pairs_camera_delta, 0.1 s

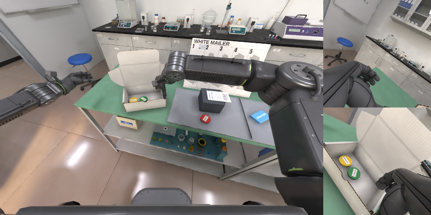R -4 -77 530, 0 66 75, -43 -68 59, 69, tips 12 -1 105, 18 80 105, 3 80 105, -11 81 102, -23 78 91. L -362 -154 546, 75 -24 61, 62 58 -53, 53, tips 13 -6 104, 18 -72 105, 3 -72 105, -10 -72 102, -23 -74 92. Base. Head 0 48. Camera 1273, 0 -67 -75

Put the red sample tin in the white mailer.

R: position x=+48 y=+22 z=-21 rotation rx=-0.6 ry=-7.3 rz=-8.3 grip=+1 thumb thumb_x=+0 thumb_y=+0 thumb_z=+0 index index_x=+0 index_y=+0 index_z=+0 middle middle_x=+0 middle_y=+1 middle_z=+0 ring ring_x=+0 ring_y=+0 ring_z=+0 little little_x=-1 little_y=+3 little_z=-2 | L: position x=+0 y=+0 z=+0 rotation rx=-0.1 ry=-0.1 rz=-0.1 grip=-1 thumb thumb_x=+0 thumb_y=+0 thumb_z=+0 middle middle_x=+0 middle_y=+0 middle_z=+0 ring ring_x=+0 ring_y=+0 ring_z=+0 little little_x=+0 little_y=+0 little_z=+0 | base forward=+0 left=+0 turn_left=+0.0 | head pan=-0.1 tilt=+0.0
